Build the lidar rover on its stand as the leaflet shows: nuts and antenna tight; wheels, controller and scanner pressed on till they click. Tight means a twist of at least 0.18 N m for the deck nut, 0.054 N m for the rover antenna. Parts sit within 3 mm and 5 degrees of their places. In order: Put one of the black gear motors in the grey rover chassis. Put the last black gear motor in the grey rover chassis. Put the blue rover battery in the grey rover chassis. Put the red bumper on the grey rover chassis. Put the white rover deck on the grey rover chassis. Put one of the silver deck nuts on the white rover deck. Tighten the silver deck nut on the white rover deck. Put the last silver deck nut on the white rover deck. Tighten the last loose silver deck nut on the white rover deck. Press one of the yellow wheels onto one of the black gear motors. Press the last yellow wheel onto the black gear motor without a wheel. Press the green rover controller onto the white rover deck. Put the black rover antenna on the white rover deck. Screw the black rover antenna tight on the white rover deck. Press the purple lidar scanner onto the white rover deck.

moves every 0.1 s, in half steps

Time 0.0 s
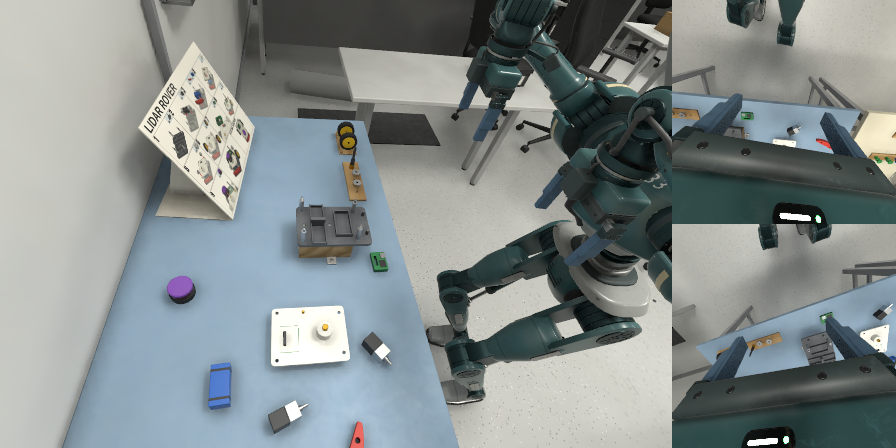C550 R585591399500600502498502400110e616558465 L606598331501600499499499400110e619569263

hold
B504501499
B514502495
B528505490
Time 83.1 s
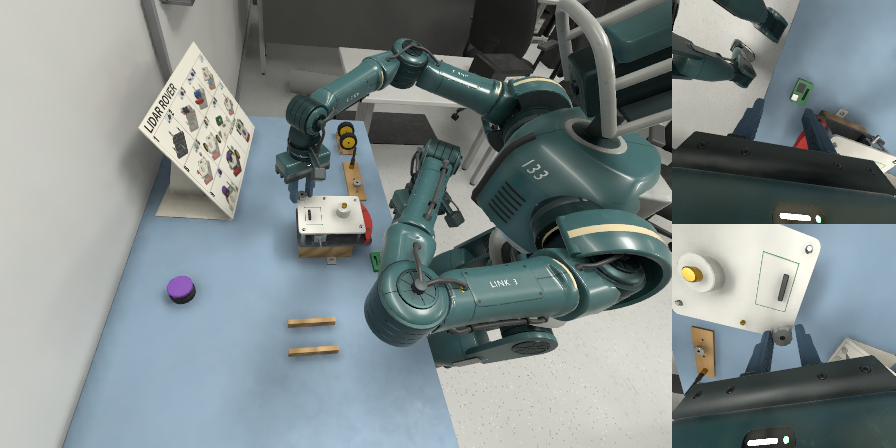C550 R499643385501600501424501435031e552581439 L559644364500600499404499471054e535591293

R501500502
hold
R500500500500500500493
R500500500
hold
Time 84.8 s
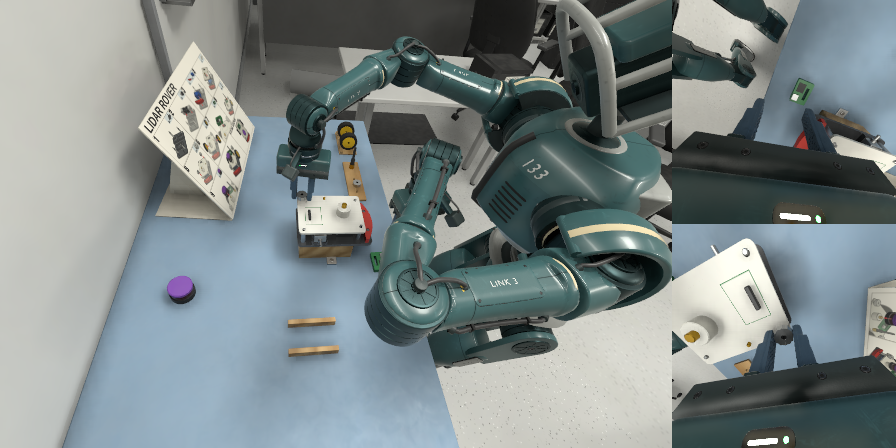C550 R500643386502600501401502514025e552580438 L559644364500600499404499471054e535591293

R497500497498604501500e502484493
R497500497498606501500e502486495
R497500497500606500500
R495500498501606502500
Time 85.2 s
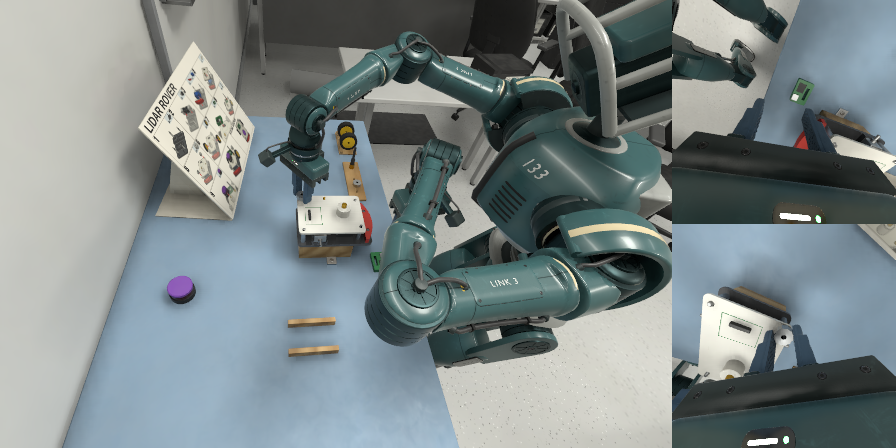C550 R500643386502600499431502573025e553577437 L559644364500600499404499471054e535591293

R495500498501606502500
R496500500501604502500
R496500500501590502500
R494500500501576502500
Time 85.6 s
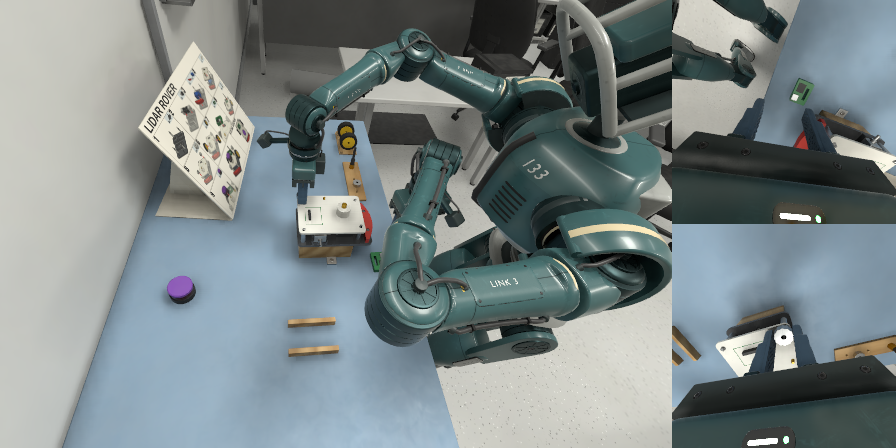C550 R500643385501600498496502600025e553575436 L559644364500600499404499471054e535591293

R494500500501568502500
R494500500501568502500
R496500500501566502500
R497500499501566502500
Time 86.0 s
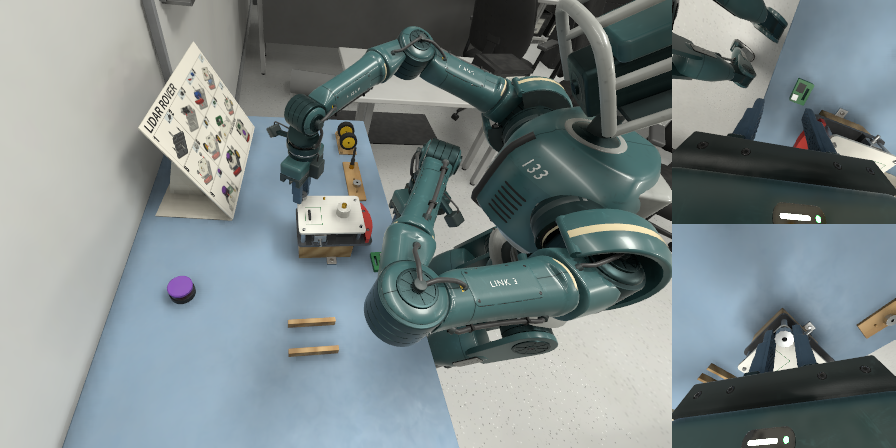C550 R499643386500600499548501588025e553574435 L559644364500600499404499471054e535591293

R501500497500566500500e503484492
R501500497500560500500
R500500496500538500500
R499500496500516500500
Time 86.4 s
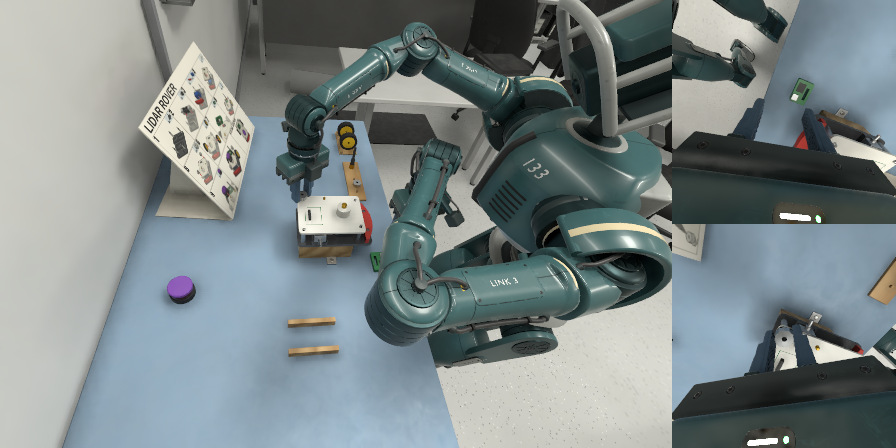C550 R499643386499600499575501566024e554571434 L559644364500600499404499471054e535591293

hold
hold
R499500496498530501500
R499500498498552501500
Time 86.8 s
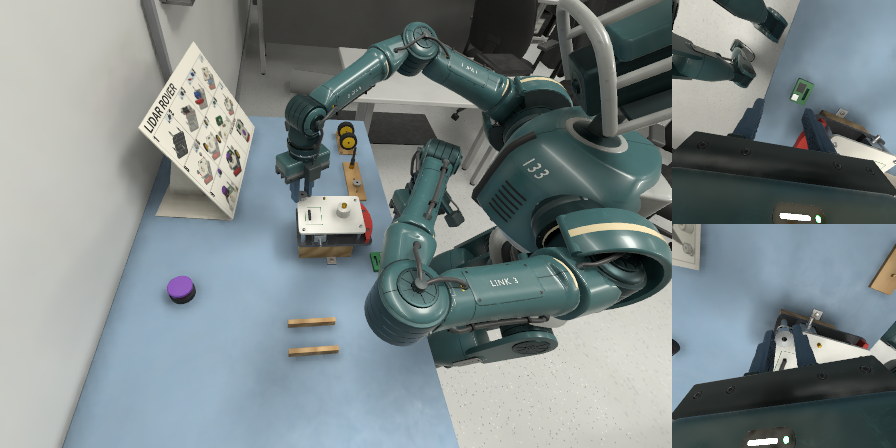C550 R499643386499600499583501555025e554571434 L559644364500600499404499471054e535591293

R499500496500540500500
R499500496500516500500
hold
hold
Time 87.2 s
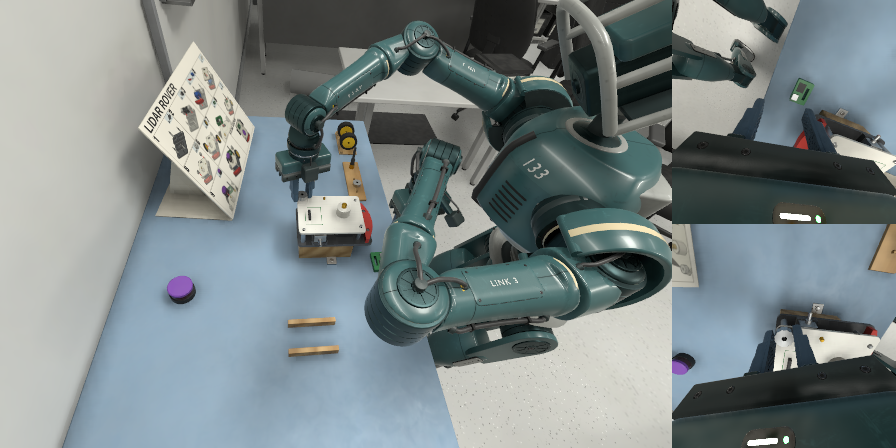C550 R500643386499600499589501545025e554570434 L559644364500600499404499471054e535591293

R499500498500500500515
R499500498500500500509
R499500498
hold
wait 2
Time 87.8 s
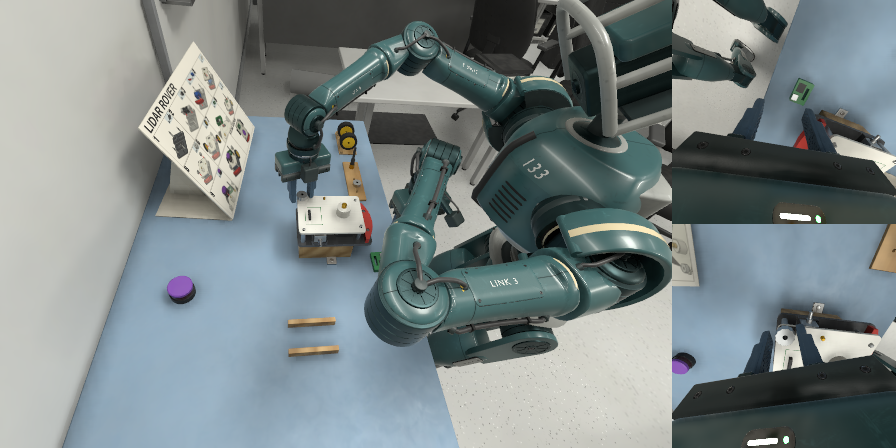C550 R499643385499600499589501545034e554571433 L559644364500600499404499471054e535591293

hold
hold
R501500502
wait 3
R503478501500498500500 L493492477500488500500
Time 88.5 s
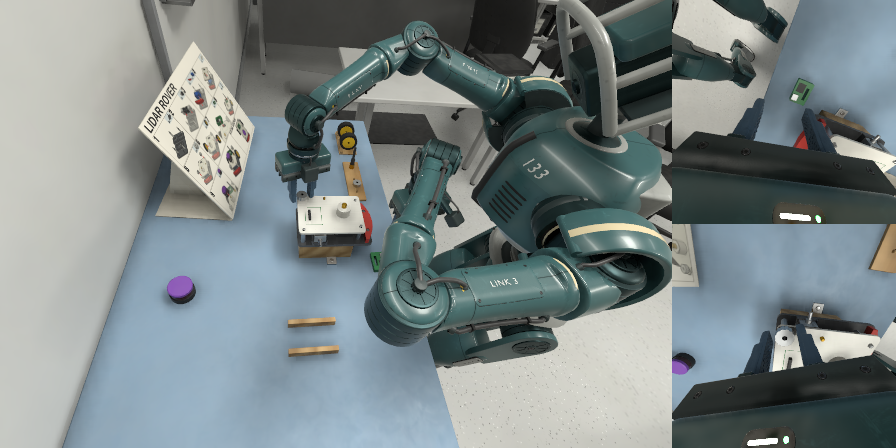C550 R499643385499600499589501545034e554570433 L559644363500600499404499471054e535591293

R505458502500490500500 L483482449500476500500
R512454510500472500500 L474472422500466500500
R518470519500454500506 L470466406500460500500
R524484529500436500500 L465464398500456500500
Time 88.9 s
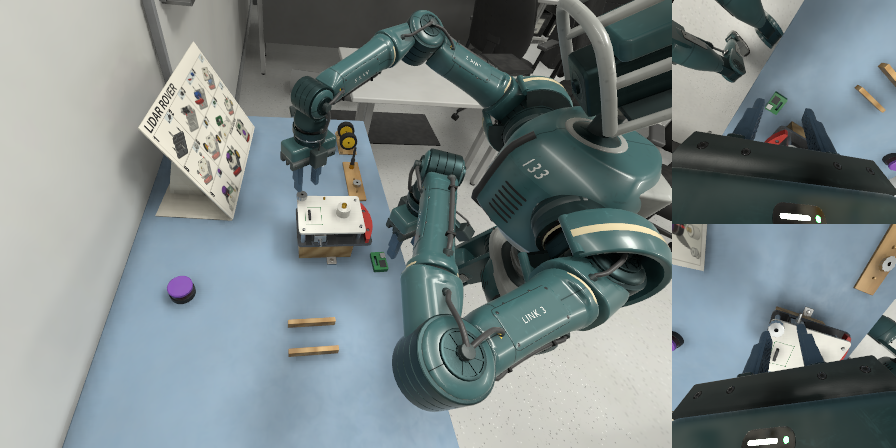C550 R502635388499600499579501561035e556566437 L554639348500600499413499450054e542589275

R529494532500426500500 L464466396500456500500
R532500533500422500500 L469468396497458499500e581490398
R531506535499422498500 L471466397497458499500
R531512535499420498500 L469466398498456501500
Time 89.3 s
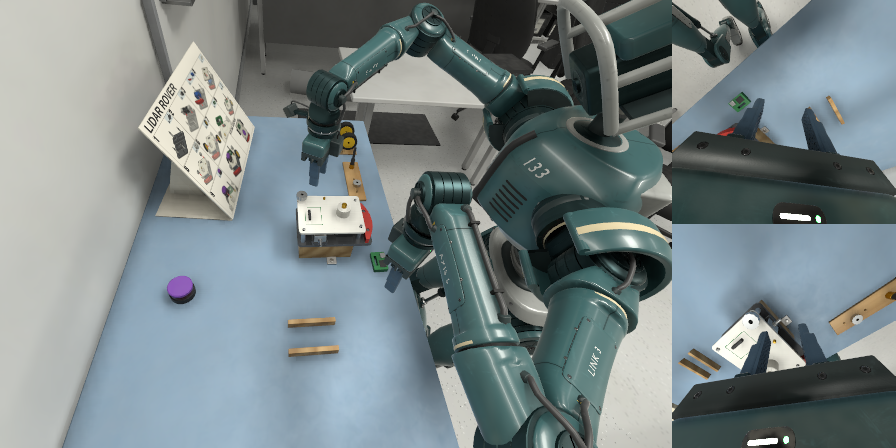C550 R509635396500600499527501596040e559566448 L547631323500600499436500423054e559587253

R531516537500420500500 L468466399500456500500
R533514535500420500500 L472472416500464500500
R531514537500420500500 L477478436498472501500
R530518538500420500500 L484486457497480499500
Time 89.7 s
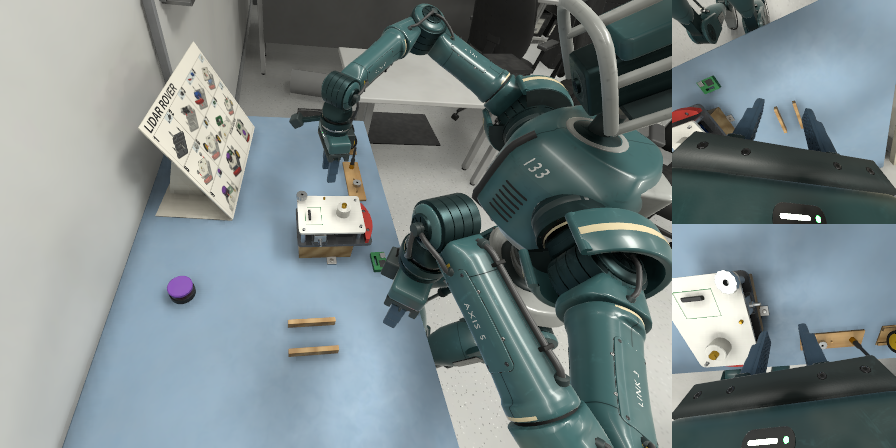C550 R516638404500600499469501595040e563569459 L542625307500600500457500410054e574589242

R530518538500420500500e520512542 L490490474497488499500
R531518535499420498500e521510539 L495494487
R533520535501418497500
R533522535502420499500
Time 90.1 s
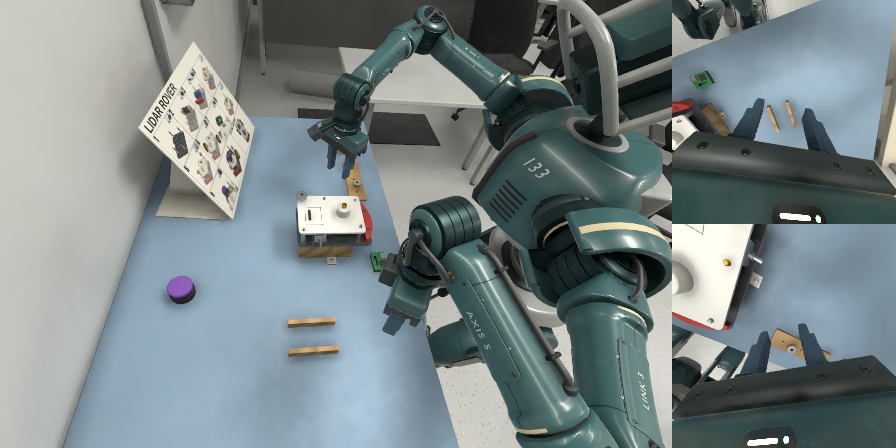C550 R522643411501600500421501561040e567572468 L541624304501600499460499408054e576589241

R530524533500420500500
R530526533500420500500
R531528535500420500500
R533528536500420500500e531516535
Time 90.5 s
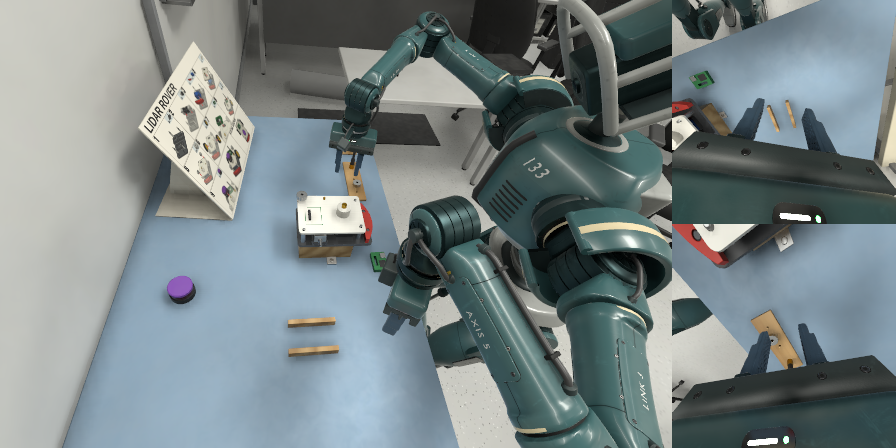C550 R528647417501600500401501515040e572577476 L541624304501600499460499408054e576589241

R533528536500420500500e530514533
R533530535500420500500e529518532
R532536533501422497500
R529540532501428497500
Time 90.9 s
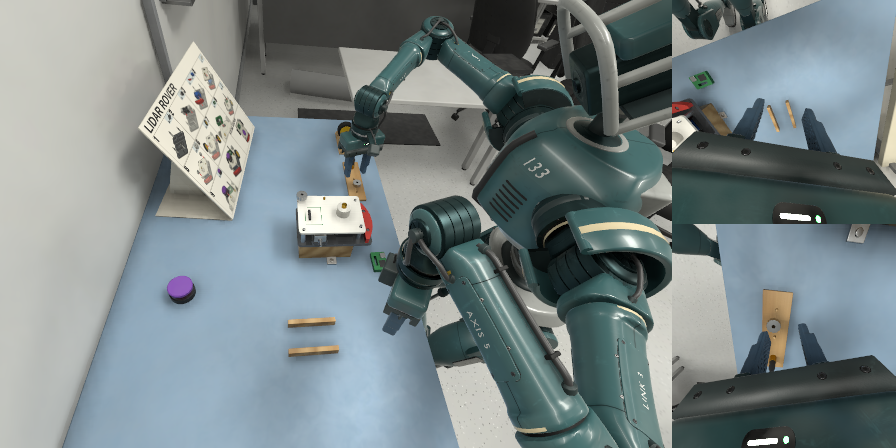C550 R535655426501600501413502451040e579580483 L541624304501600499460499408054e576589241

R523538527500438500500
R517532517500460500500
R509522507500480500500
R503512503500492500500
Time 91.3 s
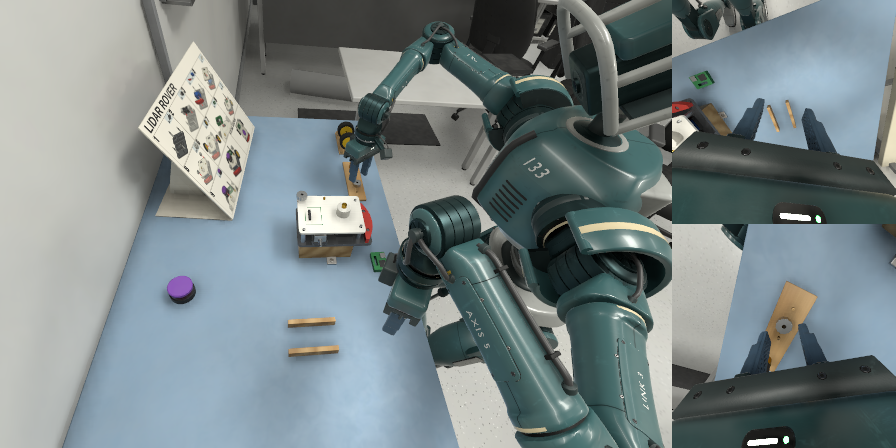C550 R539661429501600501428501430040e582584487 L541624304501600499460499408054e576589241

hold
hold
hold
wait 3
R501518497
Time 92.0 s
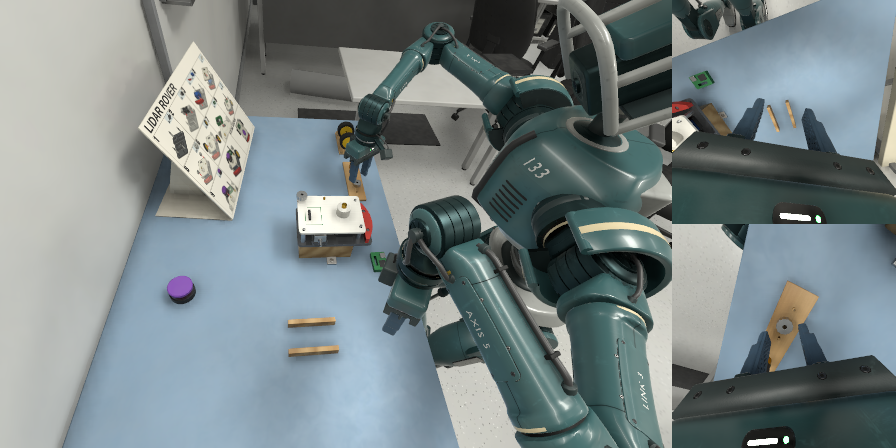C550 R539662429501600501428501430040e582585487 L541624304501600499460499408054e576589241

R500534496
R501534497
R500524500
R501512502 L500500500
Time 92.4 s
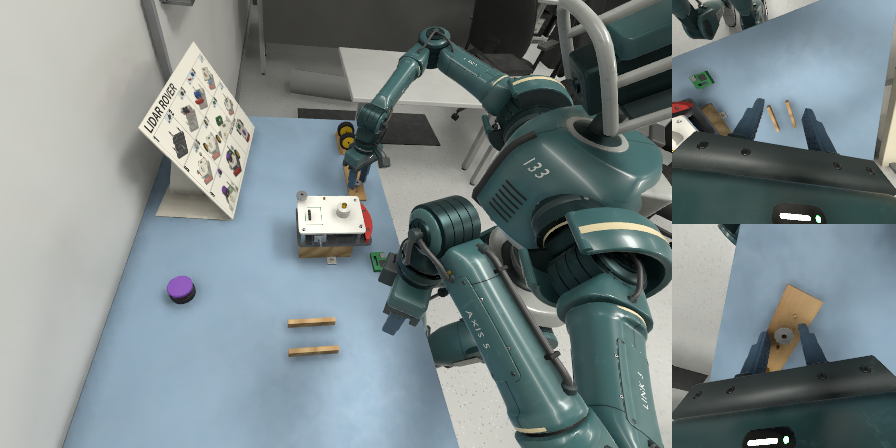C550 R539668429501600501428501430040e581587486 L541624304501600499460499408054e576589241

hold
hold
R500500500500500500460
hold
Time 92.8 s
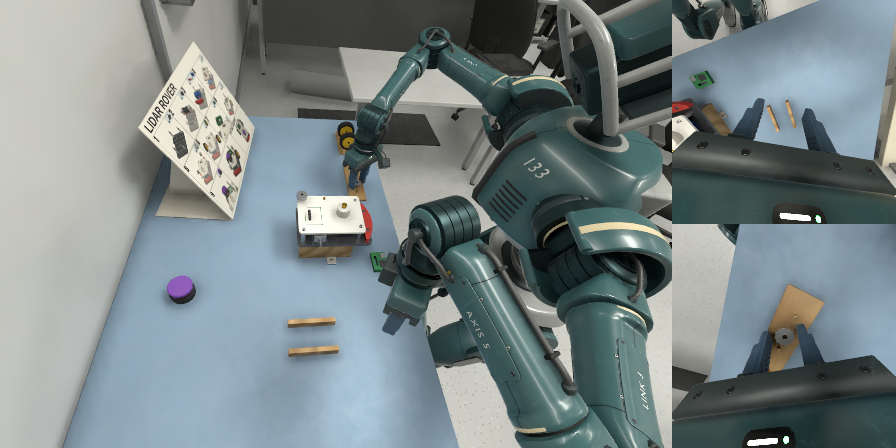C550 R539668429501600501428501430035e581588486 L541624304501600499460499408054e576589241

hold
hold
hold
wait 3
R502480495500496500500
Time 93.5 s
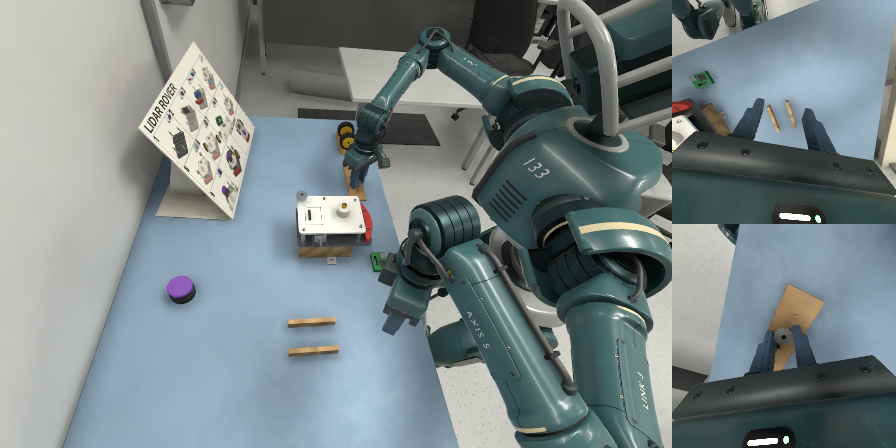C550 R539668429501600501428501430024e581588486 L541624304501600499460499408054e576589241

R504458488500488500500e500474496
R509440462500468500500
R514436437502446499500
R515434415502430499500
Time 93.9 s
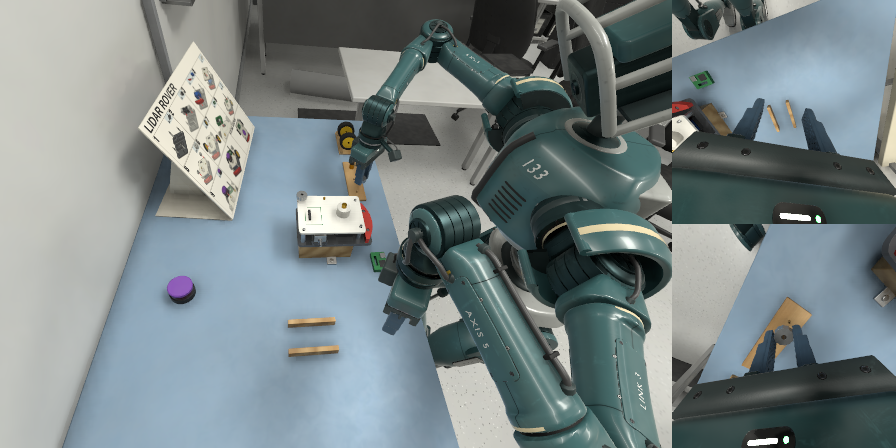C550 R541657421500600502446502416024e579582483 L541624304501600499460499408054e576589242

R514436407500424500500
R508440403499420498500
R502446405499420498500e449470434
R496448405500418500500e453472428
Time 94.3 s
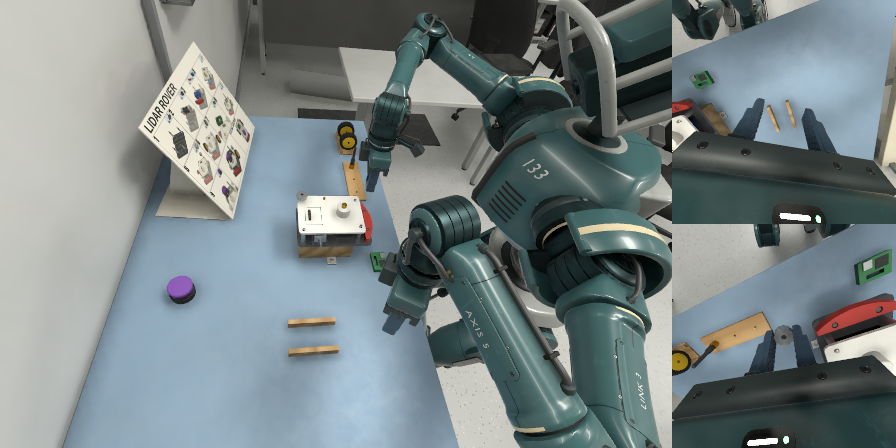C550 R542644401500600502501502400024e568575471 L541624304501600499460499408054e576589242

R492448407498418501500e457478427
R486456409498420501500e460488423
R479466412500420500500e462494423
R475480413500420500500e463504420
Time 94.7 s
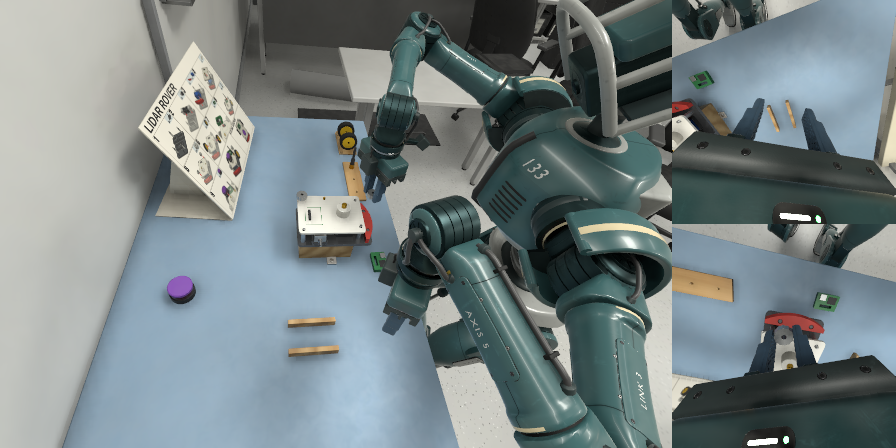C550 R540635382499600502557502418024e559572454 L541624304501600498460499408054e576589242

R473490418500426500500e468510422
R476510437498442501500e476516438
R482526458498462501500
R488530479498480501500
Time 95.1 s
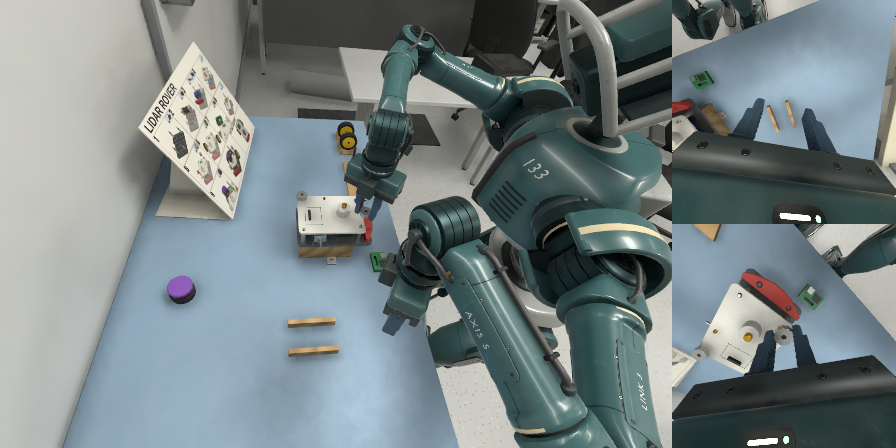C550 R535636368499600501586501450024e554575441 L541624304501600499460499408054e576589242

R495524493
R500514500
R500504500
hold
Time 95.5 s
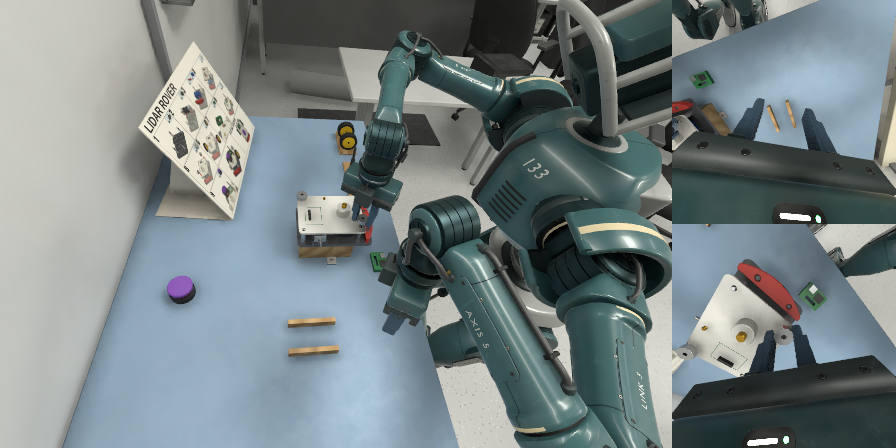C550 R534640367499600500588501452024e553577440 L541624304501600499460499408054e576589242

hold
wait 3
R499504498
R499508498
R501510497
